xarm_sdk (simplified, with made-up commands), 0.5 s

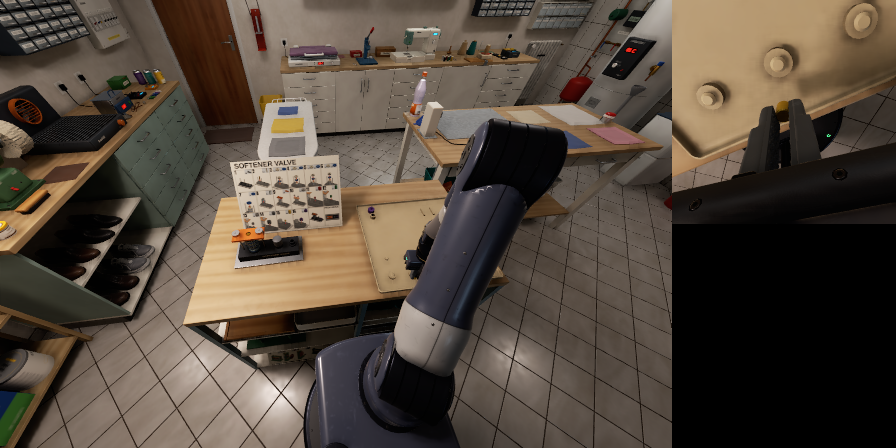R 351 -186 55, 0 1 -100, -18 -98 0, 12. Base. Head -8 49. Camera 18 141 754, 65 -10 -75, -15 -99 0
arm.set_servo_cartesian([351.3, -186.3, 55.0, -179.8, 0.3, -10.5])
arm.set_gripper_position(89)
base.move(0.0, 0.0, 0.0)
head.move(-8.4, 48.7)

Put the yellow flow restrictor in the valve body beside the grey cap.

arm.set_servo_cartesian([400.0, -88.5, 108.8, -179.7, 0.2, 5.7])
arm.set_gripper_position(0)
head.move(-8.5, 48.7)
